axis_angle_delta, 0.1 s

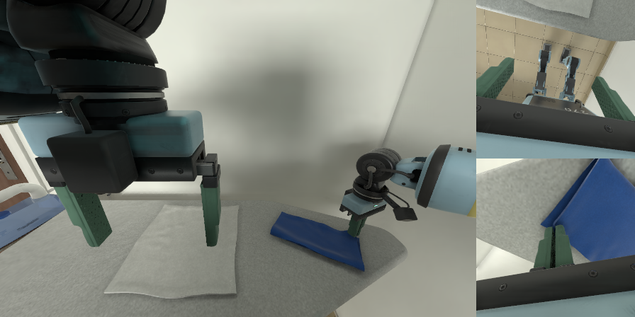R 568 -331 914, 0 0 -100, -38 93 0, 3. L 355 88 1142, 0 0 -100, 0 -100 0, 110. Camera 229 0 1277, 92 0 -38, 0 -100 0

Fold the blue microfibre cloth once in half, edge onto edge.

right position: 0.1 -0.1 0.0; rotation: 0.00 0.00 -1.00 1.0; gripper: 3.2
left position: 0.0 0.0 0.0
